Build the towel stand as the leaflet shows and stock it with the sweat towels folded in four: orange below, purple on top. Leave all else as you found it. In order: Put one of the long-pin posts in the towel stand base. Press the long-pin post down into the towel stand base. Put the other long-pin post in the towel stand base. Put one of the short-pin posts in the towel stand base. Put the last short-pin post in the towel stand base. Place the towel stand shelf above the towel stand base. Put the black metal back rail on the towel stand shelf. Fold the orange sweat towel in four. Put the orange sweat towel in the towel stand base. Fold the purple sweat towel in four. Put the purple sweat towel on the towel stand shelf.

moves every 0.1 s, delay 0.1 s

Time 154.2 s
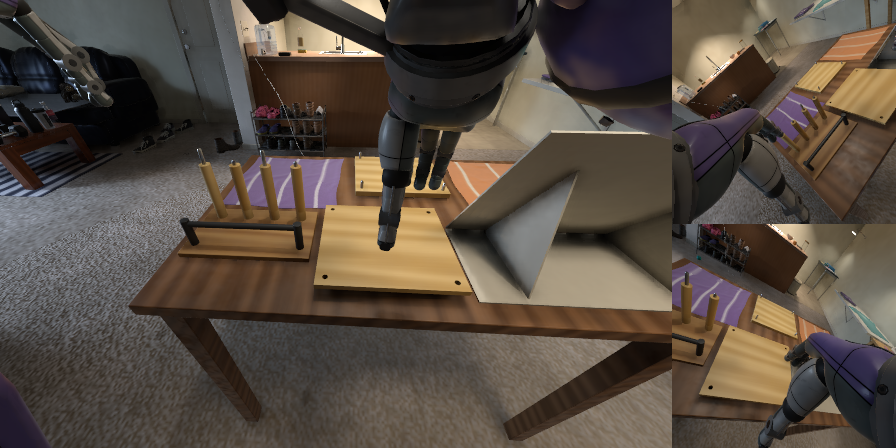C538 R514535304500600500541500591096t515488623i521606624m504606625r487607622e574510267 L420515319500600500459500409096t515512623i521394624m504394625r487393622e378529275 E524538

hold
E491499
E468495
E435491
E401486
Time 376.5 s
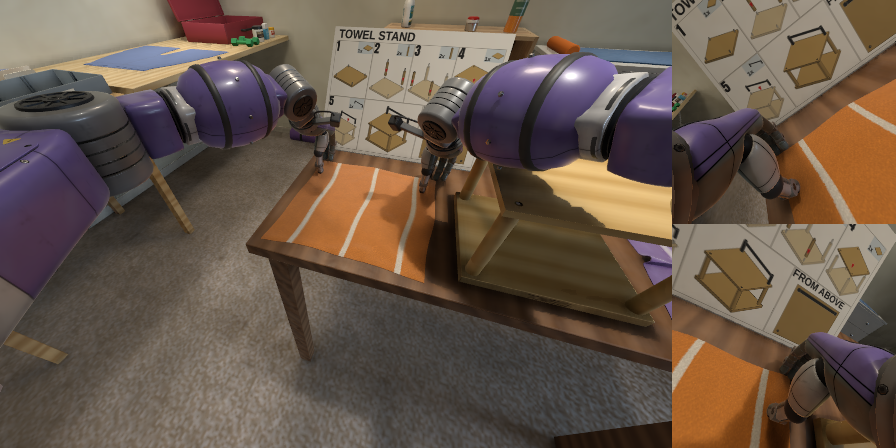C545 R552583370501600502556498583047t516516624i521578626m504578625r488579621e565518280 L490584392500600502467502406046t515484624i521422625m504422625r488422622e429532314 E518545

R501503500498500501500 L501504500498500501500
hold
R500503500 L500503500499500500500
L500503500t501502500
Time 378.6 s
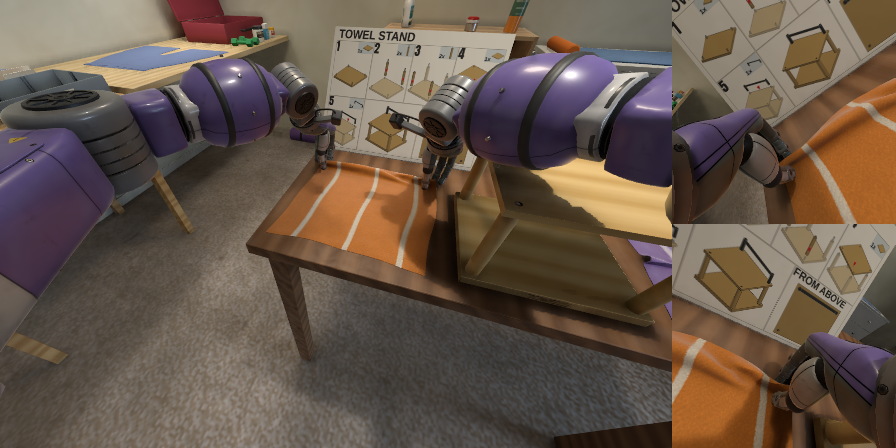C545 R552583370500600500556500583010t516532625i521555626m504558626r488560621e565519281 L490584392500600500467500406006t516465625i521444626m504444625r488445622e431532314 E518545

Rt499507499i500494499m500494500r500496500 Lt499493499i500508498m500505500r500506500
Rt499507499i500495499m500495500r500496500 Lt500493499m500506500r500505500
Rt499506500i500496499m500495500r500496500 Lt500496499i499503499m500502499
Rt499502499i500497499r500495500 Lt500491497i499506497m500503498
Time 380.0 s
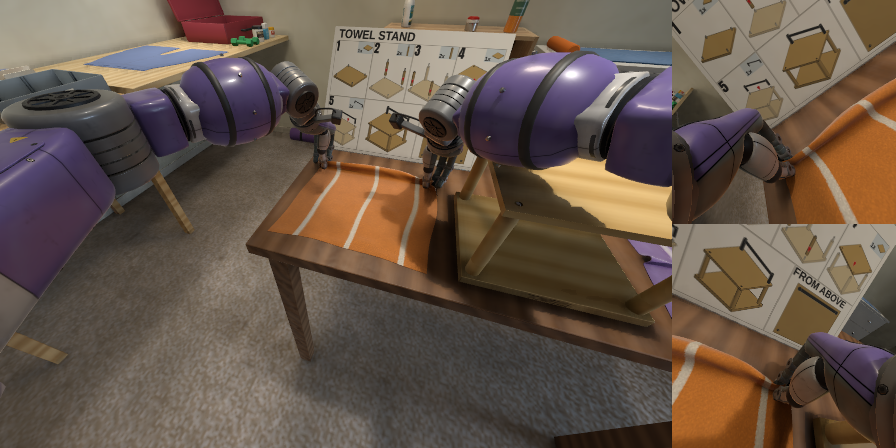C545 R552583370500600500556500583000t515537625i521550626m504549625r488547621e565519280 L490583392499600500467500406000t516463625i522449626m504450626r488453622e431532314 E518545

R501491505503500498500 L501491504503500499500
R502492506503500498500t504523491m500494496 L502492505504500499500
R502493506503500498500 L502492506504500499500
R503494507504500497500 L502493507504500498500
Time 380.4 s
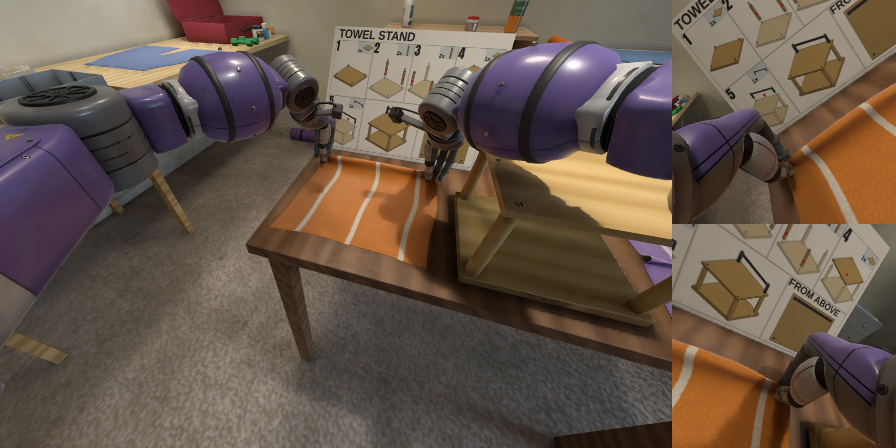C545 R552579372502600504556496583000t513538625i517551625m504550626r488547621e564517281 L491580394501600504467504406000t514463625i519449626m504450625r488453622e431531314 E518545

R503495508504500497500 L502493508505500498500
R503495509503500498500 L503495509504500499500
R503496509503500498500 L503495510504500499500
R503496510504500497500 L503496509504500499500
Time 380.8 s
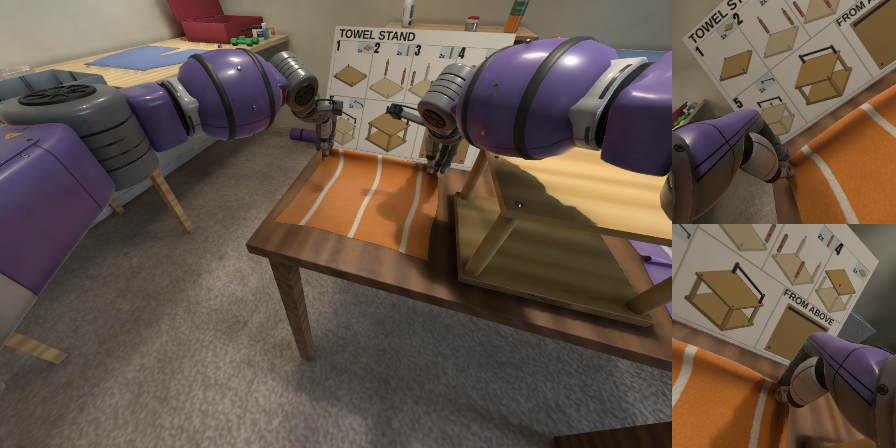C545 R554577376506599509556490582000t513538625i517551626m504550625r488547621e562517281 L492577397503599510467510406000t514463625i519449626m504450625r488453622e432531314 E518545

R503496509504500497500 L502498508504500499500e503497501
R502497508503500498500 L502499508503500499500
R502499506502500499500 L502499506502500499500
R501500505 L501500504
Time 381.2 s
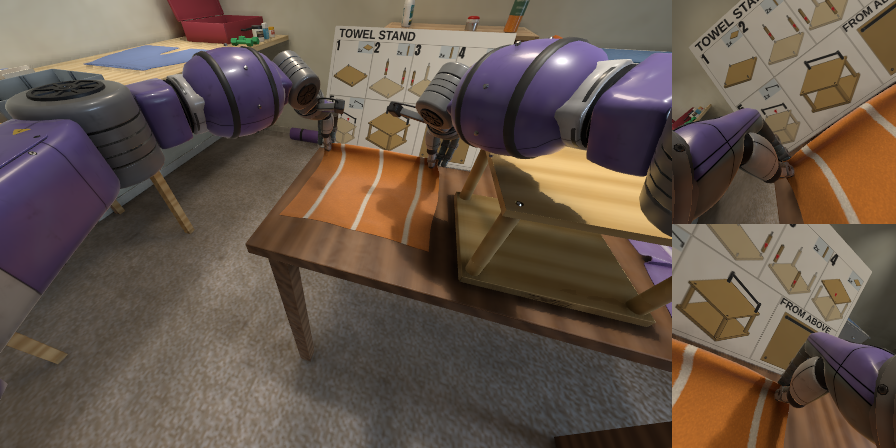C545 R555575380509599513556484582000t513538625i517551626m504550625r488547621e560518282 L493575401504599515467516407000t514463625i519449626m504450625r488453622e434530315 E518545

L500500502501500500500
hold
hold
hold
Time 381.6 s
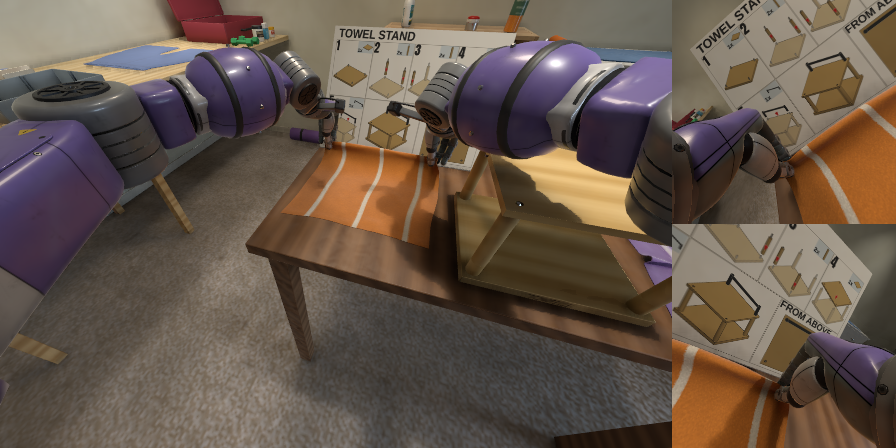C545 R555575381509599514555483582000t513538625i517551626m504550625r488547621e559519282 L494575402505599517467517407000t514463625i519449626m504450625r488453622e434530315 E518545

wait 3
R500494498 L500494498
R499488496500499500500 L499488496
R496482493 L497482492
R494479490500499500500 L495479489
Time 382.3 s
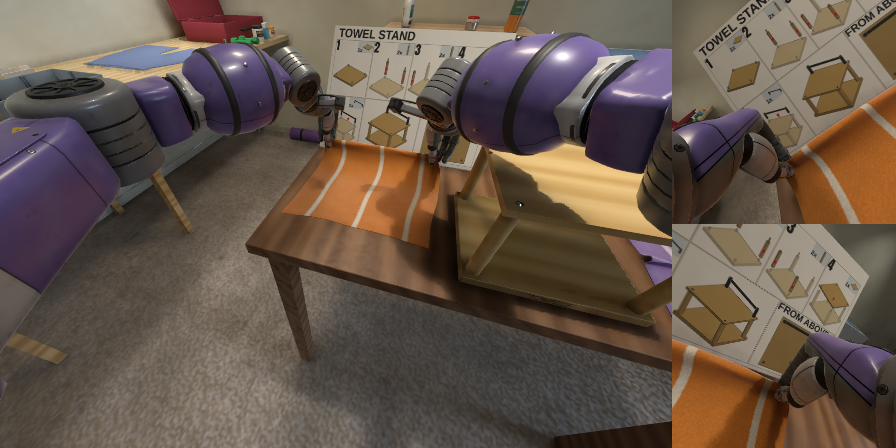C545 R555573380509599514555483582000t513538625i517551626m504550625r488547621e560517282 L493573401505599517468517407000t514463625i519449626m504450625r488453622e433529314 E518545

R494482487500499499500 L493481487
R494486485501499499500 L494485485501500499500
R494489483501499499500 L493488483502500499500
R493490480502499499500e519491490 L492489480502500499500
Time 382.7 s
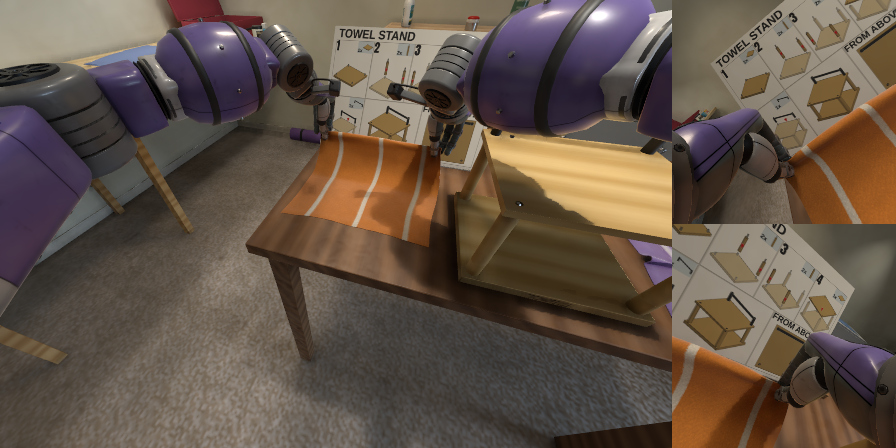C545 R552565375510598516554481582000t513538625i517551626m504549625r488547621e564510279 L491565396505598518468518407000t514463625i519449626m504450625r488453622e426526313 E518545

R493491477502499499500e522495489 L491491477502500499500
R492492475502499499500e521496489 L491493475502500499500
R491495476502499498500e514494491 L491496475502500499500
R490498476502499498500e512493491 L491498476503500499500e478499489
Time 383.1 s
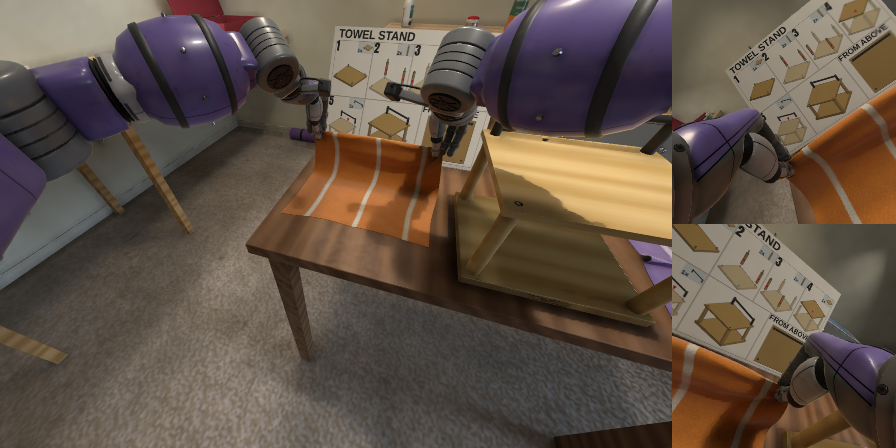C545 R549561366512597519552478582000t513538625i517551626m504549625r488547621e573506274 L488562387507597521468522408000t514463625i519449626m504450625r488453622e416525309 E518545

R491502476503499498500e510494492 L492503477504500499500
R492503477504499498500m501494497 L492504478505500498500
R492509477504499497500 L491510477504500498500
R492510478505499497500 L491509478505500498500
